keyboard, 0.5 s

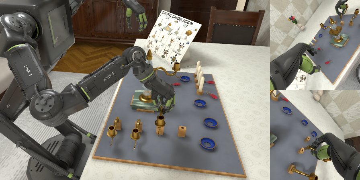R 102 476 607, -2 99 -10, 99 0 -14, 3, tips 17 38 124, 25 56 125, 10 55 125, -10 42 56, -22 42 51. L 6 318 1069, 0 100 0, -84 0 54, 47, tips 15 -16 124, 24 -77 126, 6 -78 125, -10 -40 66, -21 -39 60. Base. Camera 616, 1 54 84, 100 -1 0

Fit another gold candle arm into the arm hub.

R> a9 r38 w24 k1 x3
